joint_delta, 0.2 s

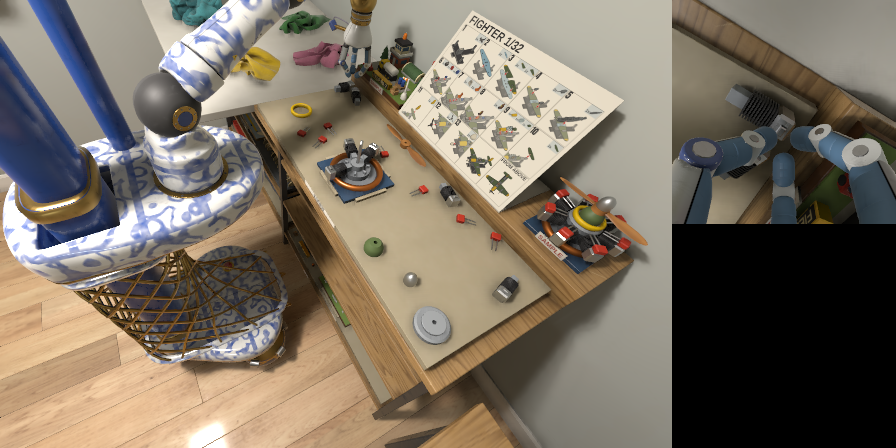R joints -21 58 8 48 -8 74 26, 630 254 922, 0 0 -100, 100 1 0, 14, tips 0 -15 147, 13 7 147, -13 7 146. Torso joints 518. Base. Camera 52 -597 1451, 35 49 -80, 88 -47 10

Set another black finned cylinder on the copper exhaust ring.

R501497500506500495500499t500500499i500500500m500500500 B500500500
